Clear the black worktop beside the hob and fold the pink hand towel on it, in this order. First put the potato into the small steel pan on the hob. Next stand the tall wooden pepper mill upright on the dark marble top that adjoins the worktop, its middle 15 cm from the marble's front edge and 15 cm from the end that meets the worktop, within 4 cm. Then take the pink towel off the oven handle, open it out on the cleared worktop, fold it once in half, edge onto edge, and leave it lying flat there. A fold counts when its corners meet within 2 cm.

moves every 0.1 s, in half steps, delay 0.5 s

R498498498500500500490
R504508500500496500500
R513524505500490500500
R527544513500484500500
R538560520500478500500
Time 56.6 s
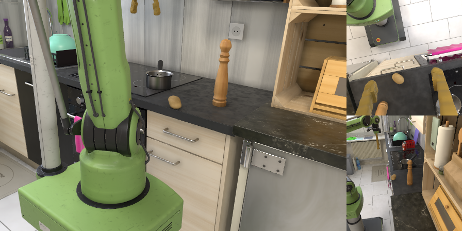C521 R474513524500600501419499559096e457463380

R548572523500474500500
R552576524500472498500
R552578524500472498500
R552578526500472498500
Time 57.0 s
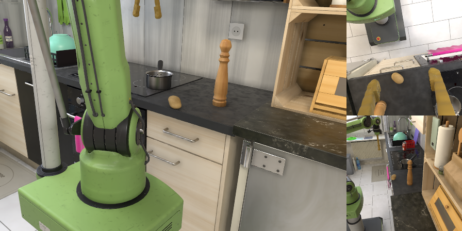C521 R477518526499600500415499553086e456462382

R552580526500472498500
R552580526500470498500
R548582523500472498500
R546582523500474498500
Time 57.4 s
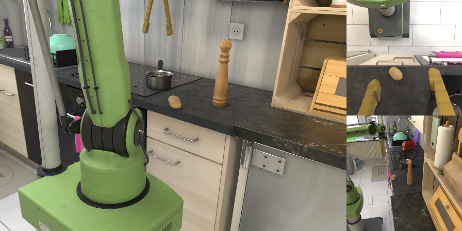C521 R488534531499600500407499536086e455460390

R538586518500478498500
R531590513500482498500
R519588508500490498500
R508580503
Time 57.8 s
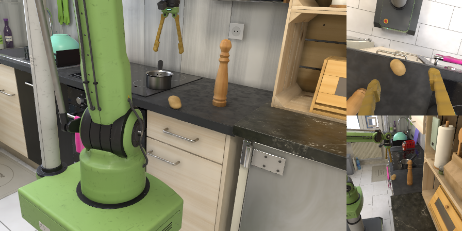C521 R499552538499600500401499515086e456458402

R500564500500498500500
R498544498
R498522498
R498506498
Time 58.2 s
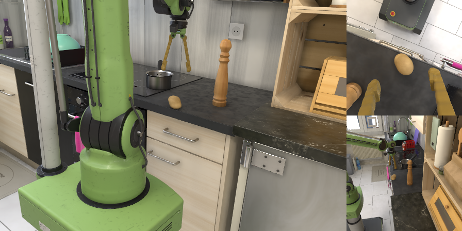C521 R506571541500600500400500503086e459457414

hold
hold
hold
hold
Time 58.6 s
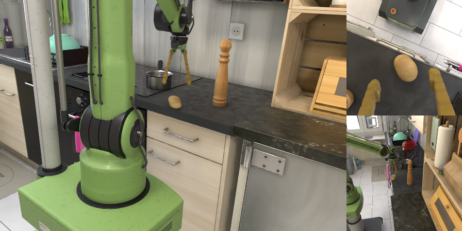C521 R506582541500600500400500502086e461456419

hold
R496496498
hold
R496496498
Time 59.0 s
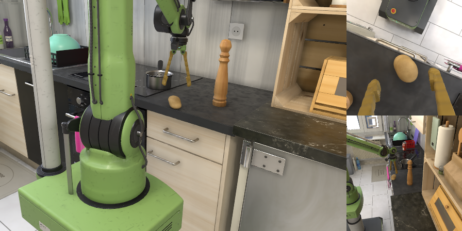C521 R506582541500600500400500502086e461456419

hold
hold
R498510498500494500500
R498526498500488500500
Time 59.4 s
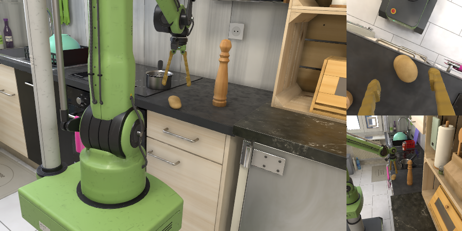C521 R506582541500600500400500502086e461456419

R498542500500480500500
R496552500502476500500
R496556500500476500500
R498556498500478500500
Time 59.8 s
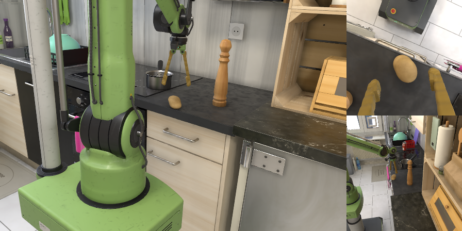C521 R506583541500600499400500500086e461456419

R498550500500486500500
R498540498500494500500
R498530498
R498522498
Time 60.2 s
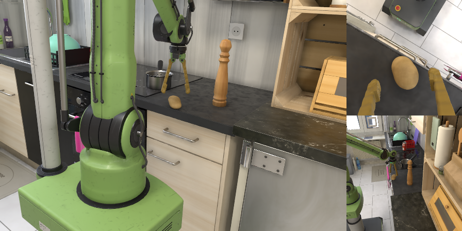C521 R506593541500600500401500485086e464457426

R498512498
hold
hold
hold
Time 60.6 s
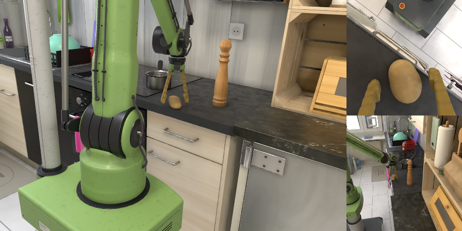C521 R506603541500600500402500478086e466457433

R498496500500500500460
hold
hold
R500498498
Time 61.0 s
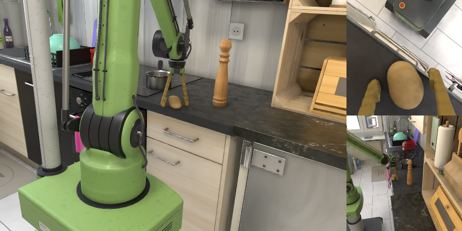C521 R506605541500600500402500478086e467457434

hold
R498498498
hold
hold
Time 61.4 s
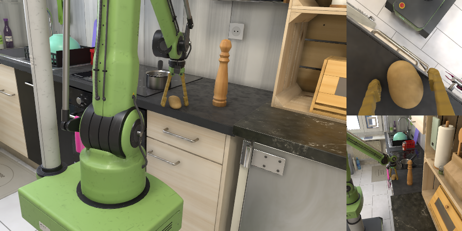C521 R506605541500600500402500478077e467457434

hold
hold
hold
hold
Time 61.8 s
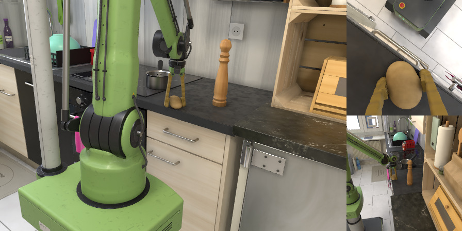C521 R506605541500600500402500478055e467457434

R498476498
R498450500
R498422498
R500406500
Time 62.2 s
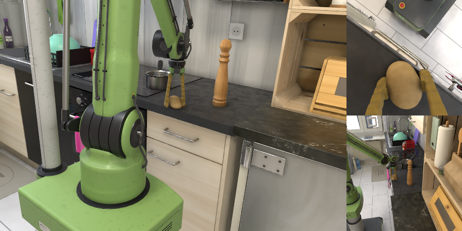C521 R506605541500600500402500478054e467457434

R498396502
R495392510
R491398527500506498500
R487408549500512498500
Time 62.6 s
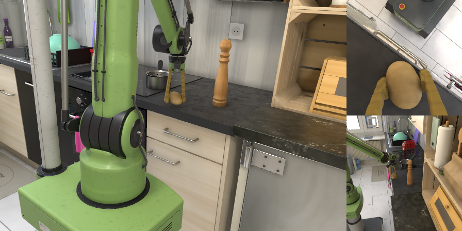C521 R506596541500600499402500478054e464457428

R482428574502518500500
R478450590502520500500
R475470600502522500500
R473484604502524500500
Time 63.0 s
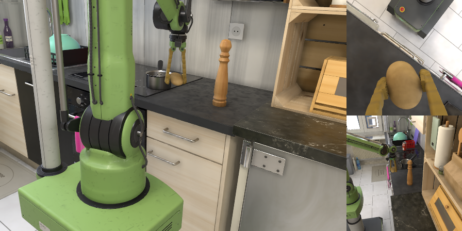C521 R505574544500600499402500480054e461456417

R473490606502524500500
R473494606502524500500
R471496605502524500500
R473496606502524500500
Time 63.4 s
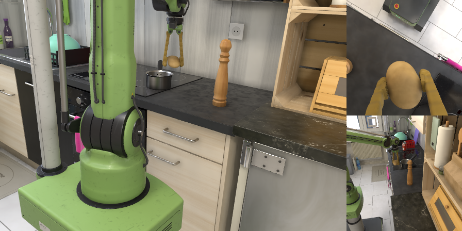C521 R500563562501600499400501493054e464457428

R473498604502524500500
R475504602502524500500
R476518596502522500500
R476534588502520500500
